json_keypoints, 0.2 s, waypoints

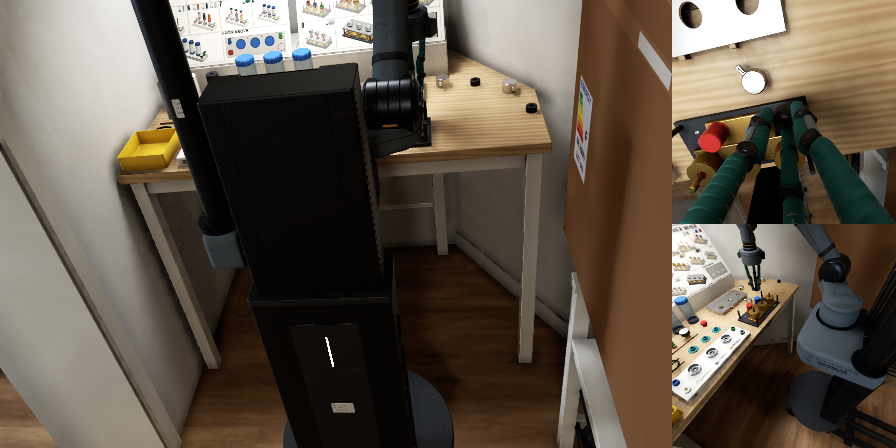R 546 -165 917, 1 -1 -100, 52 -86 1, 26. Base. Camera -930 -234 1632, 78 18 -60, 11 -98 -15
{"arm": {"points": [544.4, -164.0, 1036.8, 533.9, -145.3, 916.5, 557.6, -184.7, 917.1]}, "base": [0.0, 0.0, 0.000]}

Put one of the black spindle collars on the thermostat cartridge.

{"arm": {"points": [519.3, -120.7, 1045.9, 508.9, -102.7, 925.8, 530.7, -139.0, 925.9]}}
